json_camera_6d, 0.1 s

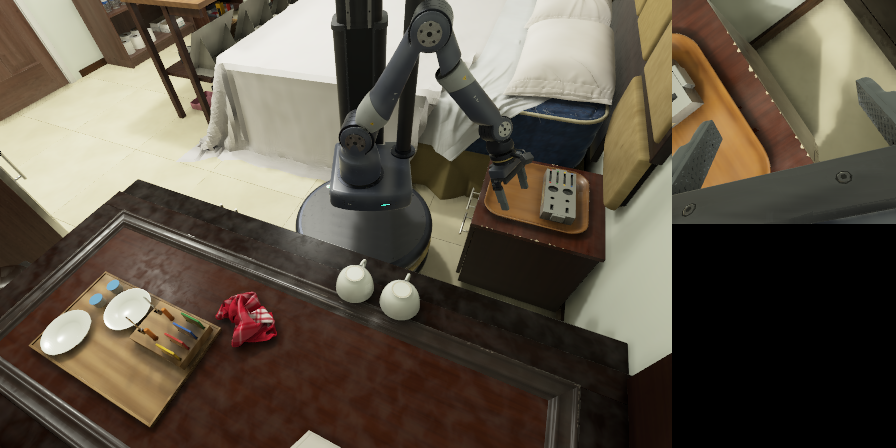R 547 -87 1077, 44 81 39, -70 58 -42, 110. Base. Camera 996, -8 -65 -75
{"arm": {"position": [0.547, -0.087, 1.077], "rotation": [0.561, 0.089, -0.823, -0.701, 0.579, -0.415], "gripper": 0.110}, "base": [0.000, 0.000, 0.000]}

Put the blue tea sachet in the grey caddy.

{"arm": {"position": [0.491, -0.066, 1.043], "rotation": [0.508, 0.119, -0.853, -0.757, 0.533, -0.377], "gripper": 0.110}, "base": [0.000, 0.000, 0.000]}
